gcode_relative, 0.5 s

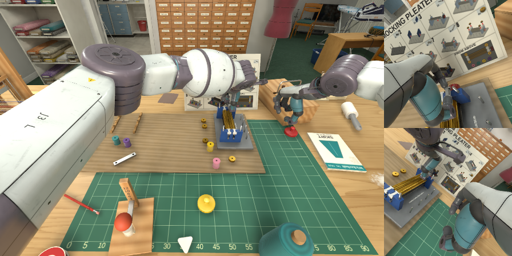R 737 -359 163, 0 0 -100, 98 18 0, 18, tips 24 31 134, 25 85 135, 8 54 92. L 909 -180 91, 1 0 -100, -98 -22 -1, 10, tips 24 -36 133, 26 -78 135, 9 -54 82. Base. Head 0 41. Camera 194 0 584, 75 0 -66, 0 -100 0

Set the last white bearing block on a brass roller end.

T1 G91 G1 X0.0 Y0.0 Z0.0 A0.0 B0.0 C0.0 S18.1
T2 G91 G1 X-0.7 Y-0.7 Z-7.0 A-0.1 B0.1 C0.7 S6.2
